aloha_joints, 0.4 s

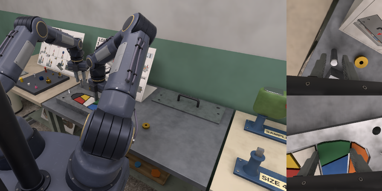R joints -13 59 25 88 -48 57 85, 466 37 848, 0 0 -100, -38 -93 0, 66. L joints -4 62 -19 54 -3 64 4, 638 258 851, 0 0 -100, 13 -99 0, 34. Torso joints 505. Base. Camera -252 -375 1391, 82 22 -53, 27 -96 1
[-0.066, 1.074, -0.336, 0.946, -0.059, 1.111, 0.064, 0.30, -0.228, 1.036, 0.435, 1.540, -0.842, 0.995, 1.491, 0.60, 0.505, 0.000, 0.000, 0.000]

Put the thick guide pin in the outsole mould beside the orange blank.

[-0.064, 1.076, -0.336, 0.943, -0.059, 1.114, 0.063, 0.00, -0.227, 1.037, 0.435, 1.538, -0.840, 0.996, 1.491, 0.51, 0.505, 0.000, 0.000, 0.000]
